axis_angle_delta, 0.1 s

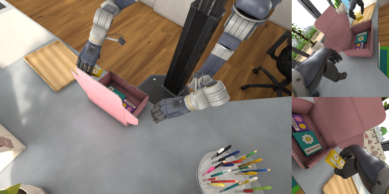R 523 -211 878, 12 -23 -97, 89 45 0, 38, tips 16 20 124, 21 74 125, 4 74 126, -12 73 122, -27 71 109. L 478 187 901, 10 -10 -99, -69 71 -14, 45, tips 15 -17 125, 21 -77 126, 4 -77 125, -12 -77 121, -28 -79 109. Base. Camera 807 282 1554, -45 -26 -86, -65 75 11

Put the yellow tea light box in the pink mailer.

right position: -0.5 3.6 -0.1; rotation: 0.00 0.01 -1.00 6.5; gripper: 2.4; thumb: 0.1 3.0 -0.9; index: -0.1 -1.7 -0.4; middle: 0.0 -0.9 -0.2; ring: 0.1 -0.5 -0.1; little: 0.0 0.0 0.0
left position: 0.0 0.0 0.0; gripper: 4.5; thumb: 0.0 0.0 0.0; index: 0.0 -0.1 0.0; middle: 0.0 0.0 0.0; ring: 0.0 0.0 0.0; little: 0.0 0.0 0.0
base: 0.0 0.0 0.0
